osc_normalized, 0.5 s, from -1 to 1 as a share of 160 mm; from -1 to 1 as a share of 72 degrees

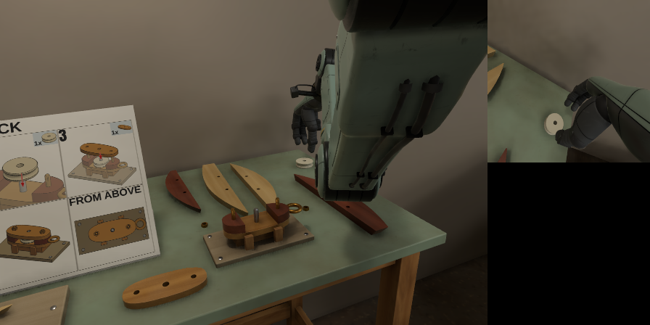R 286 -689 73, 0 0 -100, 55 -84 0, 57, tips 20 18 149, 31 94 150, 8 94 150, -13 48 80. Base. Camera 105 232 378, 36 -86 -36, -93 -36 -6

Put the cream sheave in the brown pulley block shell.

[0.027, 0.029, -0.233, 0.000, -0.001, -0.008, -0.28, 0.001, -0.050, 0.000, 0.000, 0.051, -0.001, 0.000, 0.058, 0.000, 0.000, 0.000, 0.000, 0.000, 0.000, 0.000]
